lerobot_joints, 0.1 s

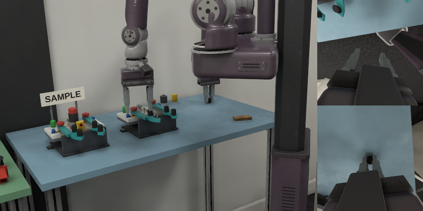R joints 61 77 -2 98 -3 6 -3, 245 -527 20, 0 -1 -100, -82 -57 1, 17. L joints -2 2 62 108 1 8 -59, 300 180 180, 1 0 -100, -87 -50 -1, 60. Torso joints 905. Base. Camera -185 1296 527, 34 -90 -27, -94 -34 -5
{"right_j1.pos": 61.2, "right_j2.pos": 77.5, "right_j3.pos": -2.0, "right_j4.pos": 98.1, "right_j5.pos": -3.0, "right_j6.pos": 6.0, "right_j7.pos": -3.2, "right_grip.pos": 18, "left_j1.pos": -1.6, "left_j2.pos": 1.7, "left_j3.pos": 62.1, "left_j4.pos": 107.7, "left_j5.pos": 0.9, "left_j6.pos": 7.9, "left_j7.pos": -59.4, "left_grip.pos": 64, "t1.pos": 905.3, "forward.pos": 0.0, "left.pos": 0.0, "turn_left.pos": 0.0}

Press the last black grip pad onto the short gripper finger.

{"right_j1.pos": 61.0, "right_j2.pos": 76.4, "right_j3.pos": -1.8, "right_j4.pos": 99.1, "right_j5.pos": -3.2, "right_j6.pos": 5.7, "right_j7.pos": -2.8, "right_grip.pos": 0, "left_j1.pos": -1.6, "left_j2.pos": 1.7, "left_j3.pos": 62.1, "left_j4.pos": 107.7, "left_j5.pos": 1.0, "left_j6.pos": 7.9, "left_j7.pos": -59.4, "left_grip.pos": 64, "t1.pos": 905.4, "forward.pos": 0.0, "left.pos": 0.0, "turn_left.pos": 0.0}
